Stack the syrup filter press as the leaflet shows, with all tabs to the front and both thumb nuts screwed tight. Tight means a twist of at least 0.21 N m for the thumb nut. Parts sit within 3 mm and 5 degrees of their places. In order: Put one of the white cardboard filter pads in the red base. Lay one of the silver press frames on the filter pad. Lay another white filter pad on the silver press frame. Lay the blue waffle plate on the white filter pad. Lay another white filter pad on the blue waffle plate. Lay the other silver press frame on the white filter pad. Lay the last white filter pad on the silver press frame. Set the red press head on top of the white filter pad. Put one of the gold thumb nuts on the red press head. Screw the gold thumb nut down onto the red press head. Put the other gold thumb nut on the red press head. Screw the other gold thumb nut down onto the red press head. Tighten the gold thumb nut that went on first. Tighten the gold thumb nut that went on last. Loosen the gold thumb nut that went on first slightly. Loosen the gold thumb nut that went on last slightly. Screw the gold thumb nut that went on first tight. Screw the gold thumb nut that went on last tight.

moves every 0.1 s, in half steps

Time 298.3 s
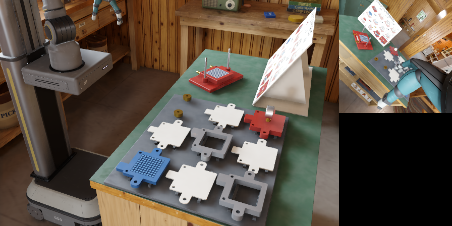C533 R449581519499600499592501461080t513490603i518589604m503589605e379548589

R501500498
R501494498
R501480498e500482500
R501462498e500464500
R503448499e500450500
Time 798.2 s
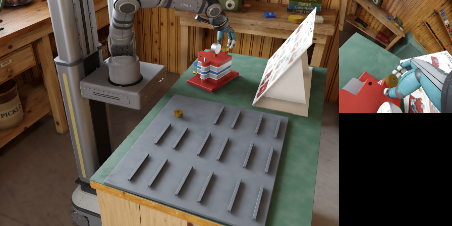C533 R556629574500600498578501562041t513512604i518566605m503566605e464569532

R501500498500422500500
R501500498502422501500
R501502498502422501500
R500500500500422500500
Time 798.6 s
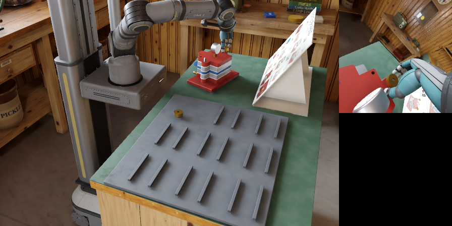C533 R556629574501600499537501593041t513512604i518566605m503566605e475582523

R500500500500422500500
R498498499500422500500
R498500499499422502500
R500498500500422500500
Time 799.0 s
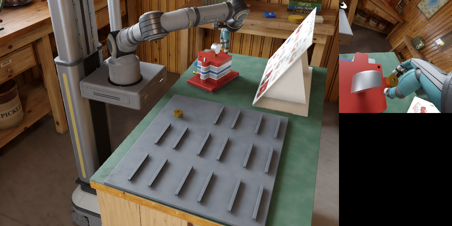C533 R556629573501600499491501600041t513512604i518566605m503566605e486590523

R500500500500428500500
R500500500500436500500
R500500500498450499500
R500500500497464501500
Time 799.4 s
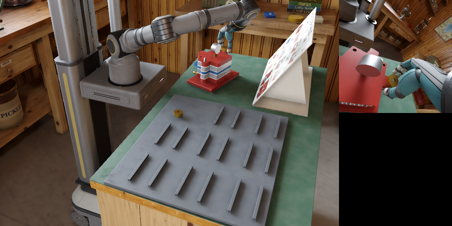C533 R556629573502600500458501591041t513512604i518566605m503566605e496595529

R500498500499480502500
hold
R500498500500498500500
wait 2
Rt500506500i500495500m500495500
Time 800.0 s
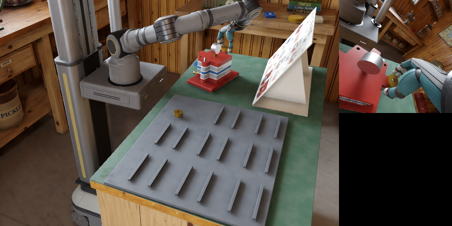C533 R556629573501600500450501587041t513512604i518566605m503566605e499596531

Rt500511500i500489500m500489500
Rt500512500i500488500m500489500
Rt500507499i500496499m500499500
Rt501516496i499492498m500499499
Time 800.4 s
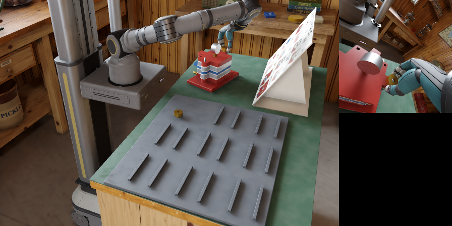C533 R556629573501600500450501587026t513519605i518558606m503557605e499596531

R499500497t503526490i499485494m500495497
R498500499500510500500t503527489i499483494m500493497
R498498499500528500500t503528489i499480493m501491497
R499498502500546500500
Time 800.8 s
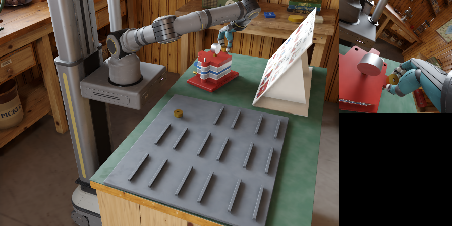C533 R556629573501600499458501591023t512522604i518558605m503558604e497595530

R499498502500556500500i499481494
R500498500500558500500t503521493i499486496m500494498
R502498501501558498500t503523493i499485496
R502498501501558498500t503520494i499487497m500494499
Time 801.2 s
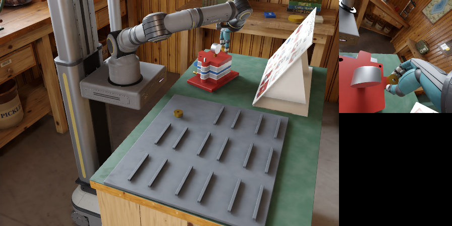C533 R556629573501600499491502600023t513521604i518558605m503557604e489592524

R502500501501558498500t503522493i499486496
R500500500502558501500t503525491i499484495m500493498
R500500500502558501500t502522493i499486496m500494498
R500500500500548500500t503525491i499485495m500493498
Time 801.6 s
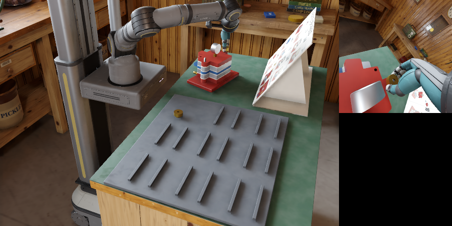C533 R556629574501600499525501597023t513521604i518557605m503557605e480586522

R501500498500530500500t502520493i499487496m500495498
hold
hold
Rt503523492i499486495m501494498
Rt503526491i499484495m501493498
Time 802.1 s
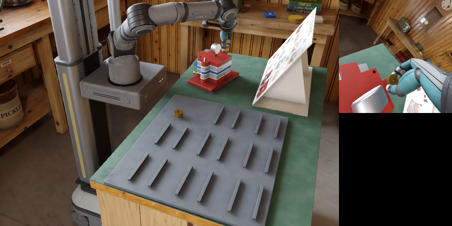C533 R556629574501600499534501594023t513521604i518557605m503557605e477584522

Rt504528489i499482494m501492497
hold
R501498498500500500500
R502498501500512500500
R502498501500530500500
R502498501500544500500
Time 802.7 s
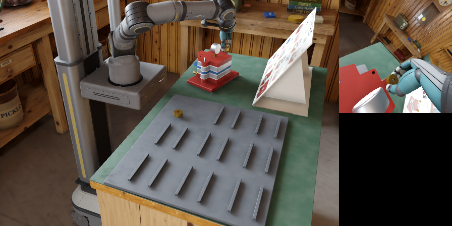C533 R556629574500600499543501590023t513522604i518557605m504557605e475582522

R502500501500552500500
R500500500500552500500
R500498500500554500500
R500498500500554500500t503527490i499483494
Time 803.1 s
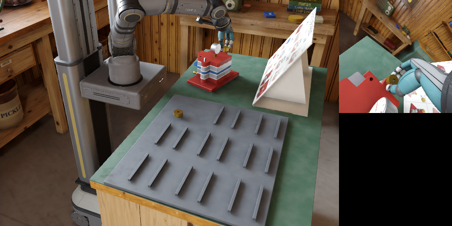C533 R556629574500600499569501573023t513522604i518557605m504557605e468575527

R500500500500554500500t502520494i499488496m500495498
R501500498500552500500t503520494
R501500498500552500500m500494498
R499500497500540500500
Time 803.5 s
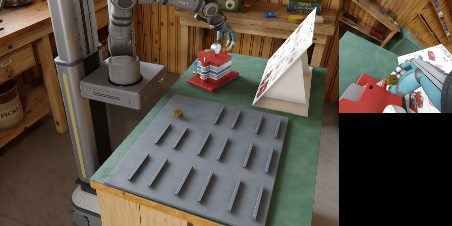C533 R556629574499600499588501548023t512521604i518557605m503558605e462566536

Rt504522493i499486496m500493498
Rt504520493i499487496
Rt505523492i499485495m500492498
Rt505526490i498483494m501491497
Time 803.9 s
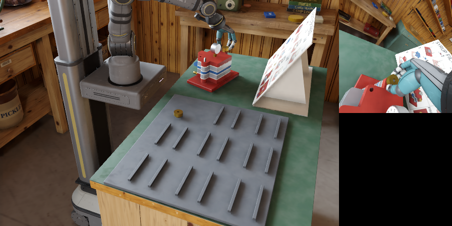C533 R556629574500600499590501543023t512522604i519557605m503558605e460564541

Rt505527490i498482494m501490497
hold
hold
R501500498500512500500t503523492i499484495m500492497
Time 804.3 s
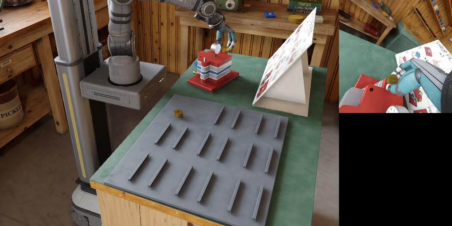C533 R556629574500600499590501543022t513522604i518558605m503558605e460564541

R501500498500522500500t503526490i499482494m500491497
R501498498500530500500t503523492i499484495m500492497
R502498496500532500500t503526490i499482494m501491497
R502498496500532500500t503527489i500481493
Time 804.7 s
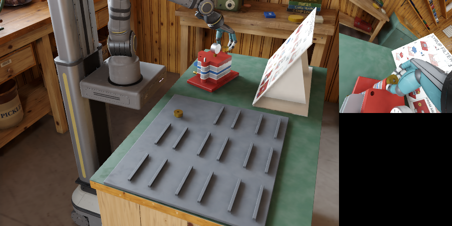C533 R556629574499600499596501527022t513522604i517558605m503558605e458561548

R502498496500534500500
R502498496500534500500
R502500496500534500500t502520494i498486496m500493498
R502500496500532500500t503522492m500492497
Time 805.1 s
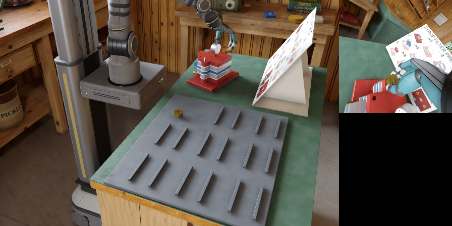C533 R557629574499600499600501507023t513522604i519557605m503558605e457559557

R502500496500532500500t504525491i497484495m500491497
R502498496500532500500t504527489i498482493m500490496
R502498495500532500500
R502498496500532500500
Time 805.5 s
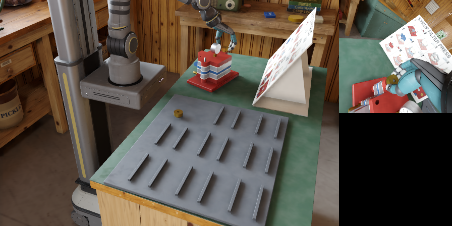C533 R557629574499600499599501489022t514522604i518557605m503557605e457558561

R502498496500532500500i499482494m501491497
R502498496500534500500
R502498496500534500500
R500498496500532500500
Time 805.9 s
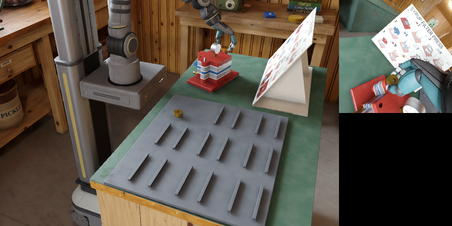C533 R557629574499600500595501470022t514522604i519557605m503557605e457558565

R500498496500532500500
R500498496500532500500
R502496496498532499500
R502498496500522500500t502526489i498483494m500491497
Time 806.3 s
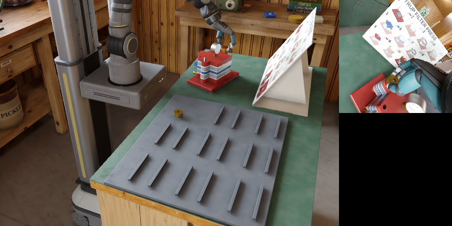C533 R557629574499600500589501454016t514526603i519554604m504555604e459558567

hold
hold
Rt501525490i499484494
Rt501523491i499486495m501493498
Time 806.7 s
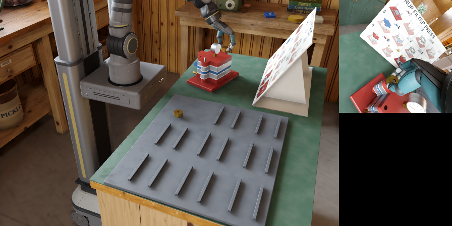C533 R557629574499600500587501450015t515526604i518553605m503555604e460558569

Rt500520492i499487495m501494498
R499498493t500519494i499488496m501493498
Rt499516495i499489497m500494498
R499498493499506502500t499514496i500491497
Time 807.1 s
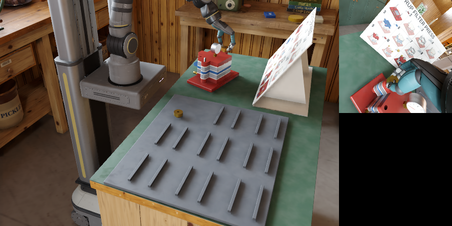C533 R557629574499600500587501450015t516526604i518553605m503555605e460558568

R498498495499518502500t498512497i500492498m500495499
R498500495500532500500t498510497i500494498m500496499
R500500496500540500500t498508498i499495499
R500500496500544500500t499506498i499496499m500497499
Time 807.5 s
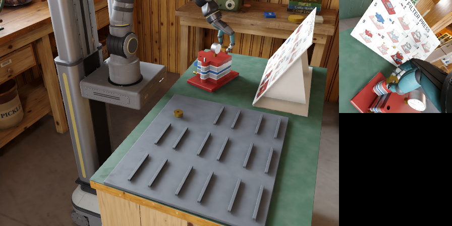C533 R557629574499600500576501436016t514525604i519553605m503555605e461558571

R500500496499544502500t499504499i499497499
R498500495500544500500t500504499i499498499m500498499
R498500495500544500500t500505499
R497500497500544500500t501509498i499496499m500497499
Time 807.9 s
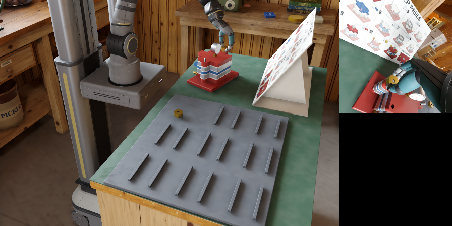C533 R557629574499600501557501418018t514524605i518554605m503555605e465559577

R499498497499546502500t501512497i499494498m500496499
R499498497499546502500t502515496i499492498m501495499e526516546
R499498497500544500500t502513496
R499500497500544500500t500511497i499493498
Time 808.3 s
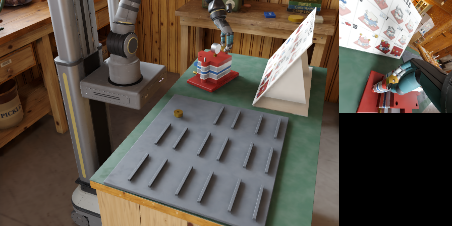C533 R557629573499600501534501406017t513525604i518554605m503555606e470562585

R499500497500544500500t500509498i499494499m500496499
R499500497500540500500t500507499i499495499m500497499
R498500499500526500500t502506499i499496499
Rt502506499i499496499
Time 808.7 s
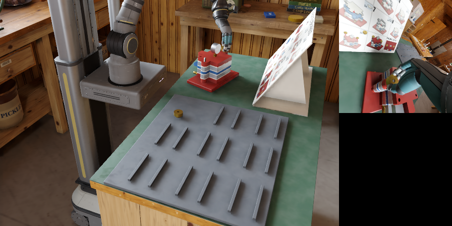C533 R557629573499600501513501401018t512524605i518555606m503554606e474565590

R500500500500504500500t501505499i500496499m500498499
Rt501504499i500497499
Rm500499500
Rt502504499
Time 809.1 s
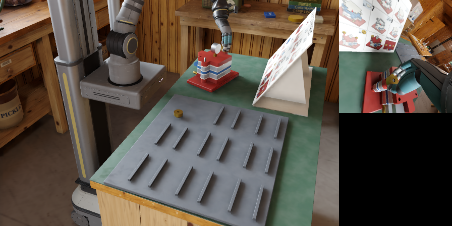C533 R557629573499600500512501401018t511524605i518555606m503554605e474565590

hold
Rt502503499
R501500498t503502499i499498499m500499499
Rt503498500i500502500m500503499
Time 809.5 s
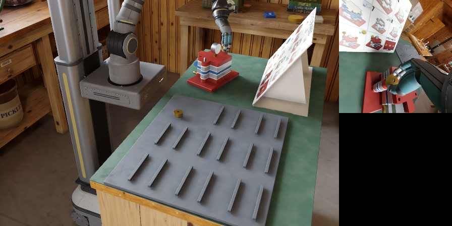C533 R557629573499600500512501401019t511523604i518556605m503555606e474565590

Rt502492500i500508500m500508499
Rt502490500i500510500m500511500
Rt501491500
hold
